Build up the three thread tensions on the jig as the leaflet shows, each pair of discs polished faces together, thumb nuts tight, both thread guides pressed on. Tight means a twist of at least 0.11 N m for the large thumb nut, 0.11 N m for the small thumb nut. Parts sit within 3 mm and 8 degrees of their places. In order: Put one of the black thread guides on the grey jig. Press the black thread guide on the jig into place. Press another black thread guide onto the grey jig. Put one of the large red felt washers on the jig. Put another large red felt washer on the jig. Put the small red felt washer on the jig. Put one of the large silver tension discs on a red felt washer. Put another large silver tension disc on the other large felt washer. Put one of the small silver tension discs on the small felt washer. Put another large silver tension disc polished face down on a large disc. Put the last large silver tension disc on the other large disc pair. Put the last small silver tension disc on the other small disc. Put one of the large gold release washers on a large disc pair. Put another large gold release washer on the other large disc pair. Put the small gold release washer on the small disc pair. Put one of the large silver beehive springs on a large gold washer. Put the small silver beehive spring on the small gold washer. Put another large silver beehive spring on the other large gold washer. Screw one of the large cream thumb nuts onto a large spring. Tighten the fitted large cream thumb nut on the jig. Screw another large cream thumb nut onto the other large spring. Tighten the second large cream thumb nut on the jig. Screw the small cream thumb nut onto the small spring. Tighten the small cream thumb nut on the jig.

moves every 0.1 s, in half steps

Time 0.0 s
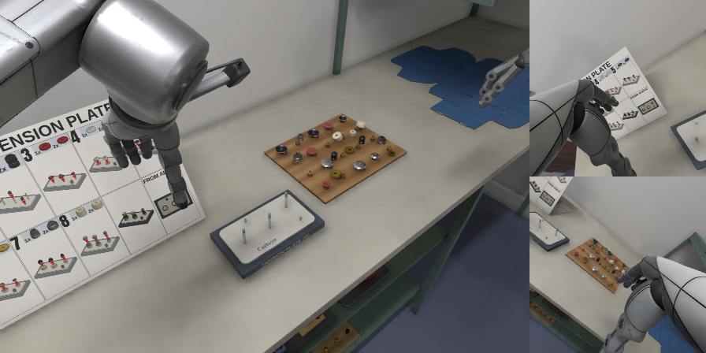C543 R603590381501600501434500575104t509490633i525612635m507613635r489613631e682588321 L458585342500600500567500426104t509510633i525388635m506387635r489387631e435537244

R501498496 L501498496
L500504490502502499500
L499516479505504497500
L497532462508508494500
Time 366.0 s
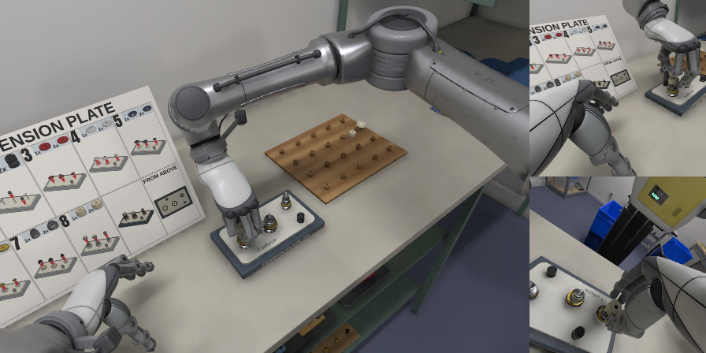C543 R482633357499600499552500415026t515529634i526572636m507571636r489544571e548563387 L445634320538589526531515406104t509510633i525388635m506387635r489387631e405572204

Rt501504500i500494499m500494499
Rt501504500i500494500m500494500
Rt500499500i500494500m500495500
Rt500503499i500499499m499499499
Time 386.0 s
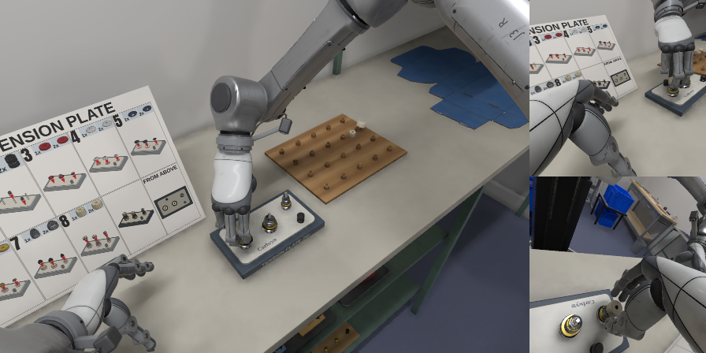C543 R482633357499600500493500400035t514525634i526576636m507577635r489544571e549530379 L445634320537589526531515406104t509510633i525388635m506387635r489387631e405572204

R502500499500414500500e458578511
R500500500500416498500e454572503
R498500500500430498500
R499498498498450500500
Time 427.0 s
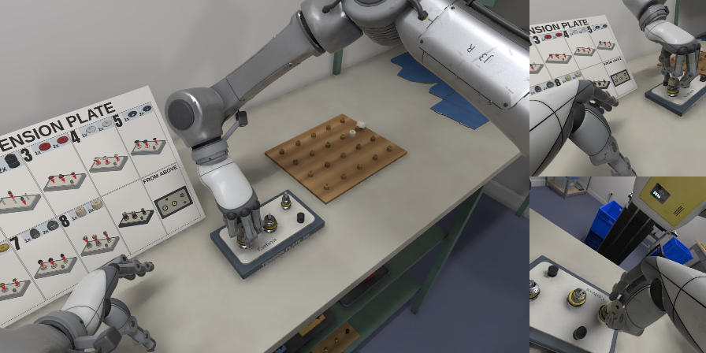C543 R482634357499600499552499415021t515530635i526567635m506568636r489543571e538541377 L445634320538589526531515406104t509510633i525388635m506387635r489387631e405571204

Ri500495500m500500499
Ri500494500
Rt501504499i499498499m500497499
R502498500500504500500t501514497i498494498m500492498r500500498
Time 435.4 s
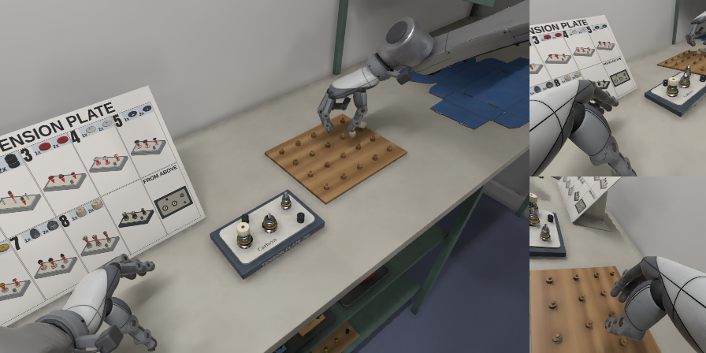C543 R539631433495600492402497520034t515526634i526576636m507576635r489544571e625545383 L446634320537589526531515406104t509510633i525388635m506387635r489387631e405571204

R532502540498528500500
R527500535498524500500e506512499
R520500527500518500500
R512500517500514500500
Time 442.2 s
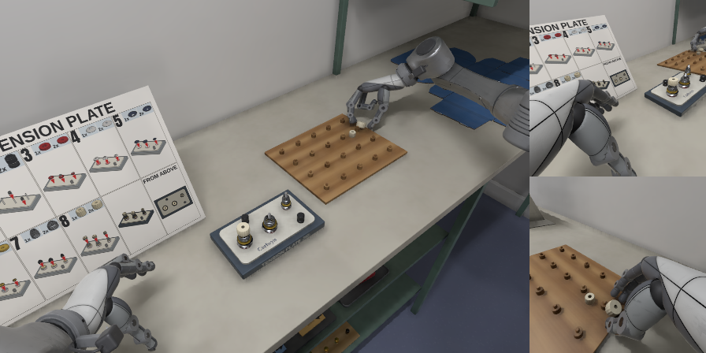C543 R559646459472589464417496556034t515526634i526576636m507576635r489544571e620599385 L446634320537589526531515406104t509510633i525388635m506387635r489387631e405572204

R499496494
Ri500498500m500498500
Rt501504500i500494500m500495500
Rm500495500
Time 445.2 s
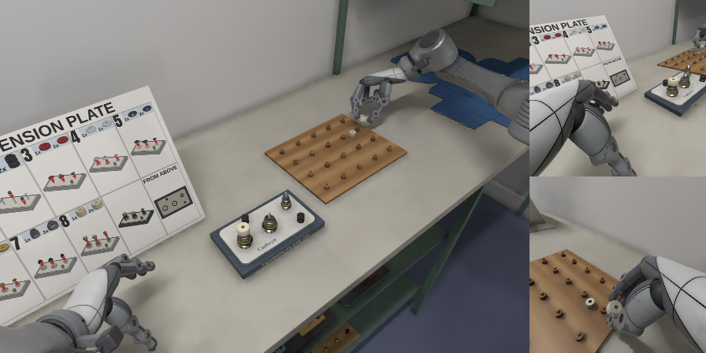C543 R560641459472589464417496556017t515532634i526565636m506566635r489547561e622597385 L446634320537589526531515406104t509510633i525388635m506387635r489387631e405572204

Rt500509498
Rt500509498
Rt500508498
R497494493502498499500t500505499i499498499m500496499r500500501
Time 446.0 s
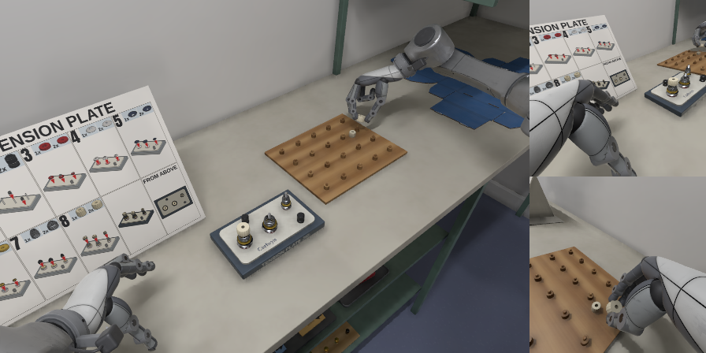C543 R556639456480594473413496549016t516533634i525563635m506567635r489545562e626595384 L446634320537589526531515406104t509510633i525388635m506387635r489387631e405572204

R470476462525482490500t499506498e522488493
R467476459523482489500t499507498m500495498
R464476454523484489500t499507498i500498499r500500499
R465478455520480492500t499508498m500494498r500501498
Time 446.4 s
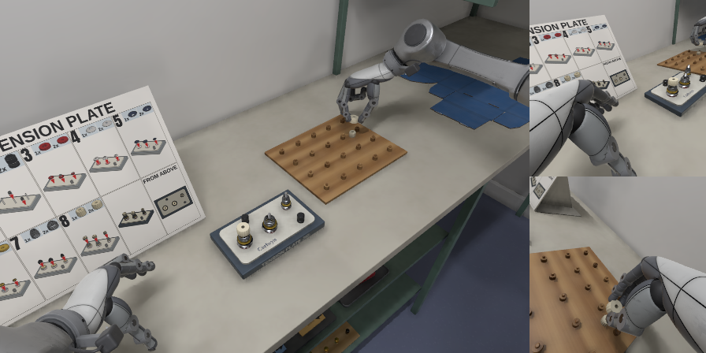C543 R549634448491599488407496537015t516533634i526563635m506567635r489545562e632590382 L446634320537589526531515406104t509510633i525388635m506387635r489387631e405572204

R475482459511474496500t499508498
R478486464504468501500t499508498
R478490464502466500500t498507499
R476490463504468501500t498506499m500495498
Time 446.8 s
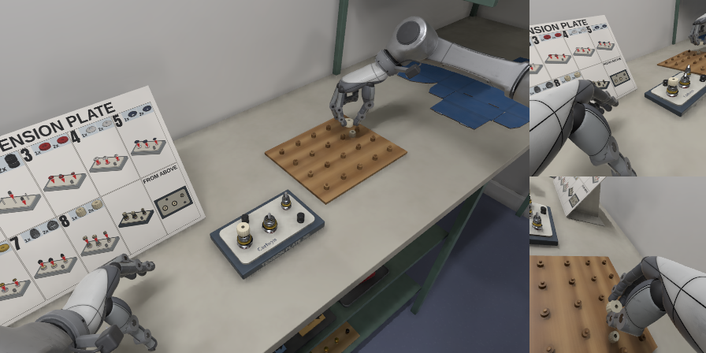C543 R544632441494599491401495515015t516533634i526563635m506566636r489546561e631590383 L446634320537589526531515406104t509510633i525388635m506387635r489387631e405572204

R476488461504468501500t498505499i500499500r500499501
R475486459504468499500t498506498
R473488459502468499500t498506498r500499502
R468488460502468499500t498506498
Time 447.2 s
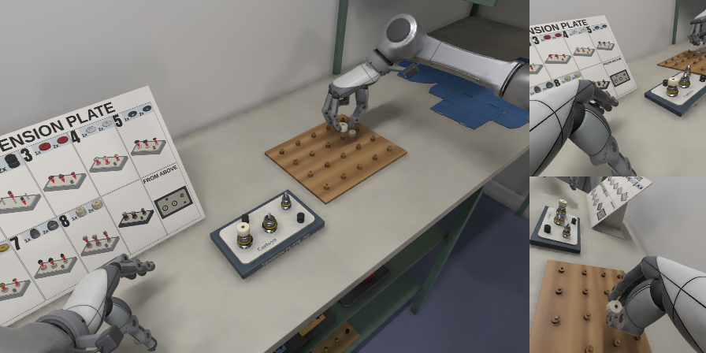C543 R539630433496600493400495492016t516533634i526563635m507566636r489545562e627590384 L446634320537589526531515406104t509510633i525388635m506387635r489387631e405572204

R468488460504468501500t498506499
R469486458504468501500t498506499
R471488456504468501500t498506499i499500500
R471488456504468499500t498506498
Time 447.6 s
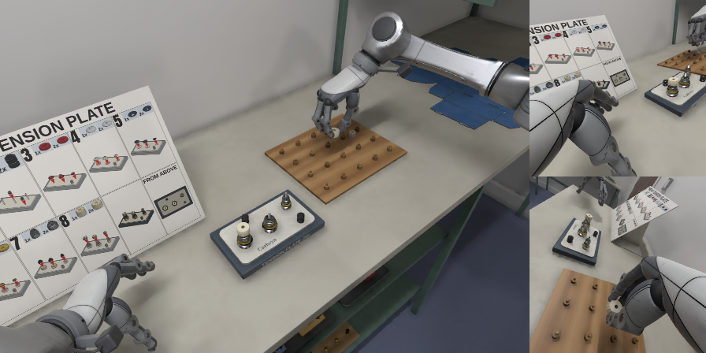C543 R533628426497600495404496472016t516533634i526563635m507566636r489545563e622591386 L446634320537589526531515406104t509510633i525388635m506387635r489387631e405572204

R471488458502470499500t498506498
R470486460502470499500t498506499
R471488458504468501500t498505499
R473488459504468501500t498506499
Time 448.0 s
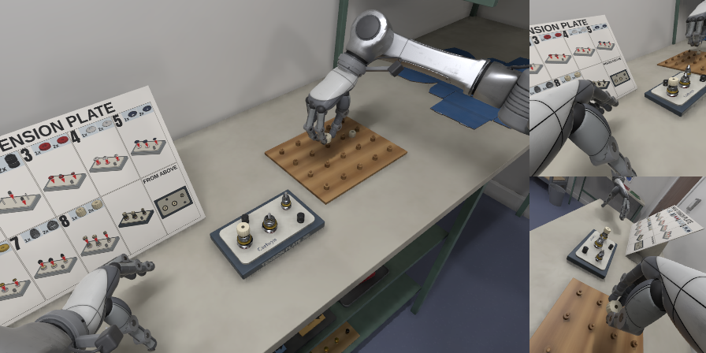C543 R526626416498600498415497448016t516533634i525563635m507566636r489545563e617591388 L446634320537589526531515406104t509510633i525388635m506387635r489387631e405572204

R475492459504468499500t498506498
R475492459504468499500t498506498
R475492459502468499500t498506499
R475492459502468500500t498505499
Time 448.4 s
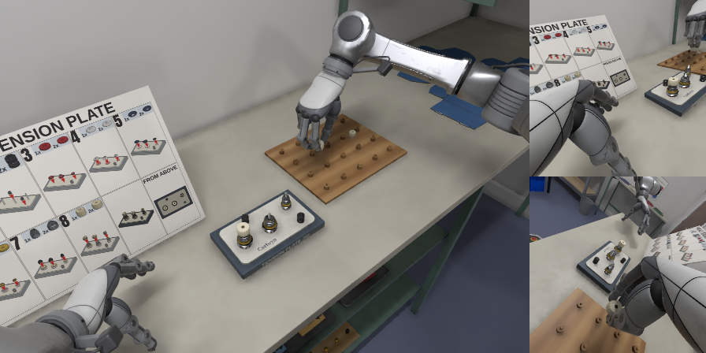C543 R521625408499600500429500430016t516533634i525563635m507566636r489545563e610591390 L446634320537589526531515406104t509510633i525388635m506387635r489387631e405572204

R476494463502468500500t498506499
R476496463502468499500t498506498
R476496463500468498500t498506498
R478498462500468498500t498506498
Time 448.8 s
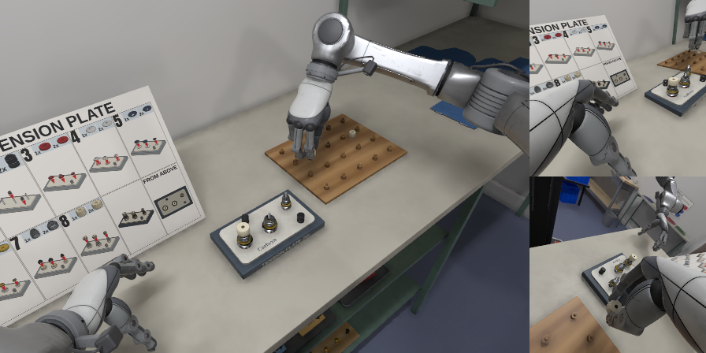C543 R516624401499600501447501415016t516533634i525563635m507566636r489545563e602592392 L446634320537589526531515406104t509510633i525388635m506387635r489387631e405572204

R480498464500470500500t498505499
R480498464500468500500t498505499e452510503
R480496464500468500500t498505499
R480496462500468498500t498506499
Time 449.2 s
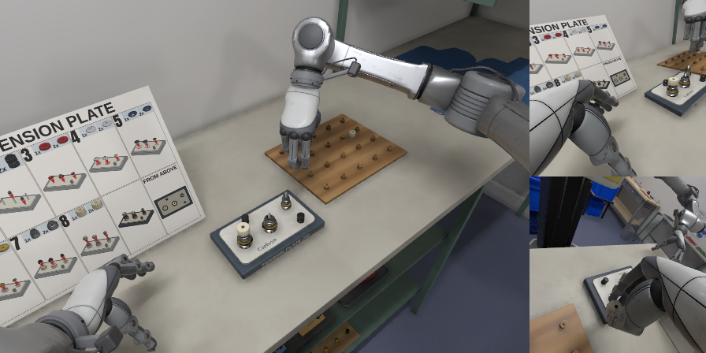C543 R512624394499600502468501405016t516533634i525563635m507566635r489545563e594593392 L445634320537589526531515406104t509510633i525388635m506387635r489387631e405572204

R478496462502468499500t498506499
R479498460502468499500t498506499e456486504
R479496460500468500500t498506498e460476505
R480496464500468500500t497506498e460470505
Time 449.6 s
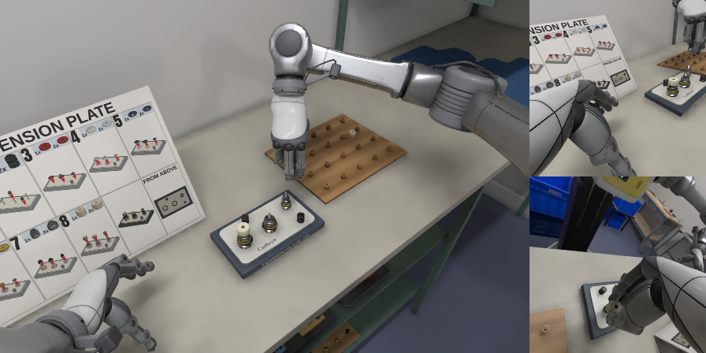C543 R507624386499600502490502400016t516533634i525564635m507566635r489545563e586590393 L445634320537589526531515406104t509510633i525388635m506387635r489387631e405572204

R477498466500468500500t497507498i500499500m500494498e456472504
R477498466500468498500t497508497i500498499m500494497r500501499e452472501
R476498463500468498500t497508497r500501498e453472499
R478496462502468500500t497508498e453470499
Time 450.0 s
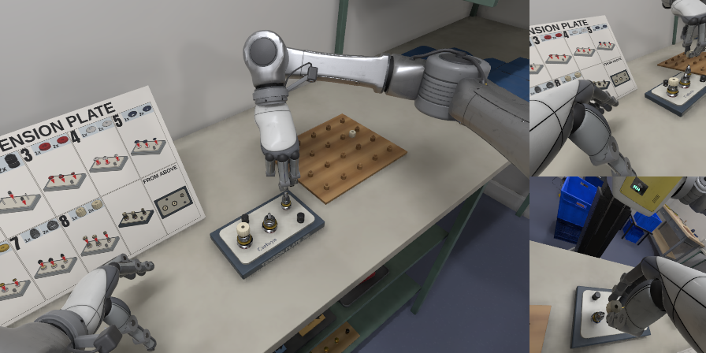C543 R502624380500600503511503401015t516533634i526563635m507566635r489546562e577584394 L445634320537589526531515406104t509510633i525388635m506387635r489387631e405571204

R480498462502470500500t497508498e455474498
R480498462500470500500t497508498i500499500e451472497
R480498464500468500500t497508498r500500499e450470494
R483498469500468498500t497508498e452468493
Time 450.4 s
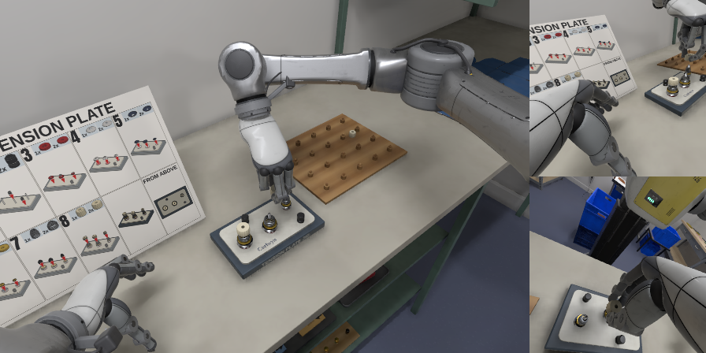C543 R497624372499600504536504407015t516533634i526563635m507566635r489546561e568578393 L445634320537589526531515406104t509510633i525388635m506387635r489387631e405572204

R486496474500468498500t497508498e455466491
R489502477500472500500t497508498e459470492
R488504474502480500500t497507498m500495498
R491510479502490500500t497507498m500494498
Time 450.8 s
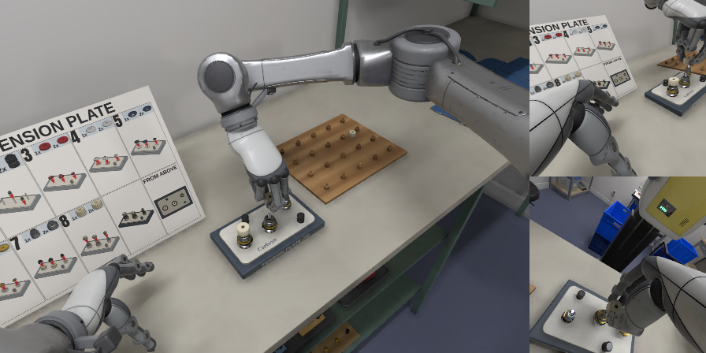C543 R495624368499600504551504414015t516533634i526563635m507566635r489546560e561572392 L445634320538589526531515406104t509510633i525388635m506387635r489387631e405571204

R495516486t498505499m500495498r500500501
R501518494t498505499r500500502
R505514497t498505499
R504510499t498506498r500499502
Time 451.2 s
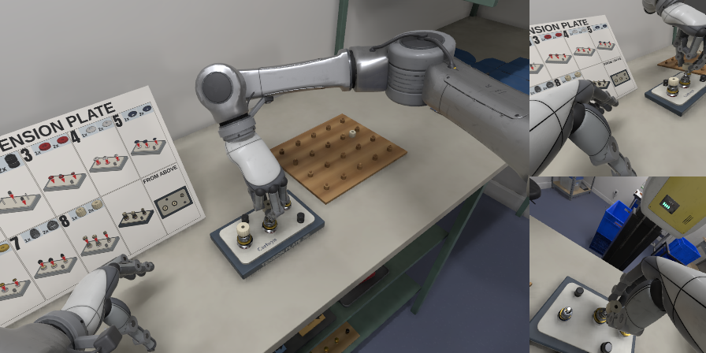C543 R494628366499600504552504415016t516532634i526563635m507566635r489546562e560574391 L445634320538589526531515406104t509510633i525388635m506387635r489387631e405571204

R504508501t498506498i499500500
R504508501t498506498
R502506500t498506499
R502504499t498506499i500499500
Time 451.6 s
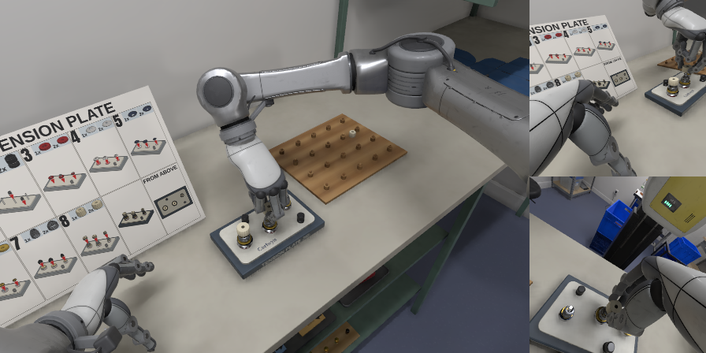C543 R494630366499600504552504415016t516533634i525563635m507566635r489545563e560575391 L445634320538589526531515406104t509510633i525388635m506387635r489387631e405571204

Rt498506499
Rt498506499
Rt498506498
Rt498506498
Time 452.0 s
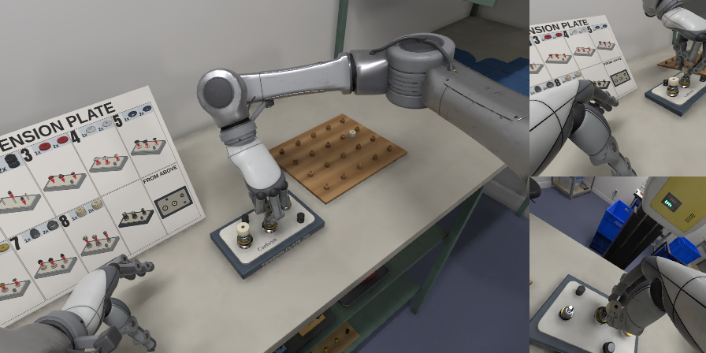C543 R494630366499600504552504415016t516533634i526563635m507566635r489545563e560575391 L445634320538589526531515406104t509510633i525388635m506387635r489387631e405571204

Rt498506498
Rt498506499
R504500501t498506499
Rt498506499
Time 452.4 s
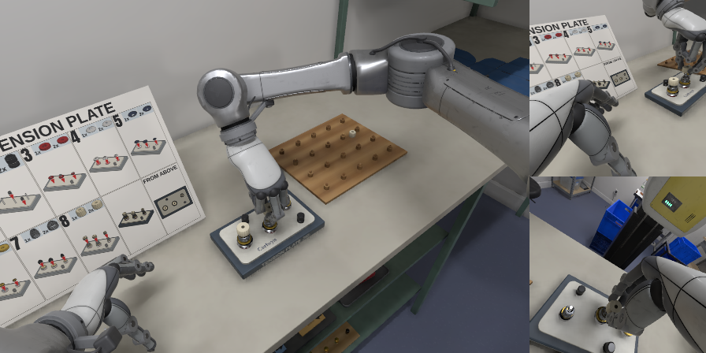C543 R494630366499600504552504415016t516533634i526563635m507566635r489545563e560575391 L445634320538589526531515406104t509510633i525388635m506387635r489387631e405571204

Rt498506498
Rt498506498
Rt498506498
Rt498506499
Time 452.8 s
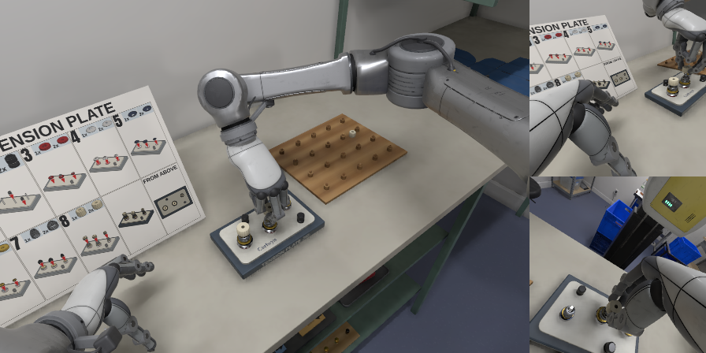C543 R494630366499600504552504415016t516533634i526563635m507566635r489545563e560575391 L445634320538589526531515406104t509510633i525388635m506387635r489387631e405571204

Rt498506499
R502500500t498506499
Rt498506498
R502502499t498506498
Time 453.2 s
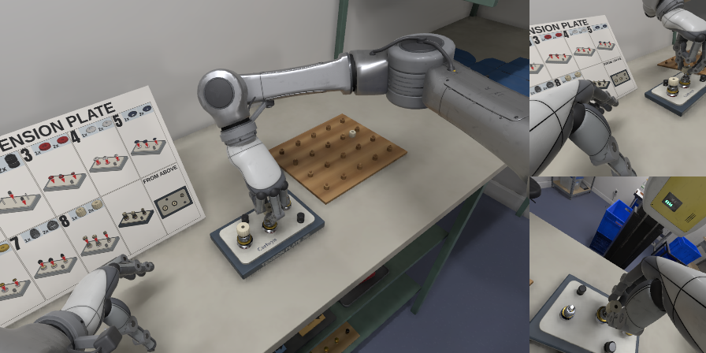C543 R494631367499600504552504415016t516533634i526563635m507566635r489545563e560575391 L445634320538589526531515406104t509510633i525388635m506387635r489387631e405571204

R500502498t498506498
R500504500t498506499
R500504500t498506499
Rt498506499m500496499
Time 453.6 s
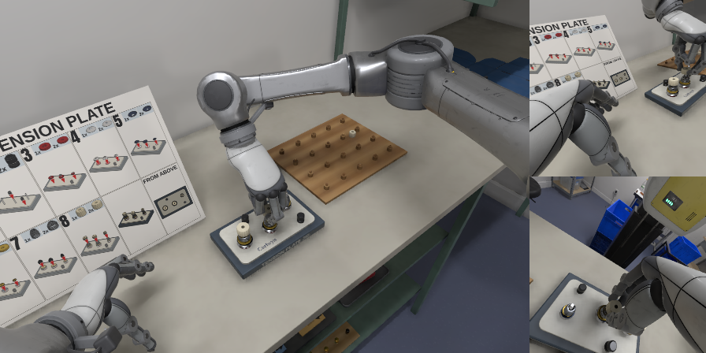C543 R494632367499600504552504415016t516533634i526563635m507566635r489545563e560575391 L445634320538589526531515406104t509510633i525388635m506387635r489387631e405571204

R500502498t498506498
Rt498506498
Rt498506498m500495498
R502500499t497505499
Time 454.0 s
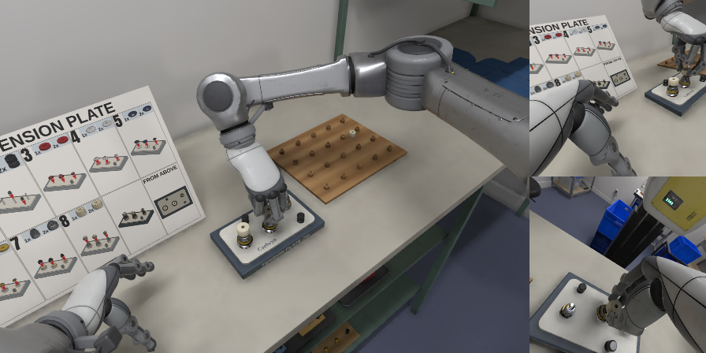C543 R494632366499600504552504415016t516533634i526564636m507567636r489545563e559576391 L445634320538589526531515406104t509510633i525388635m506387635r489387631e405571204

Rt497505499
Rt498505499
Rt498506499
R502500499t498506498
R502502499t498506498
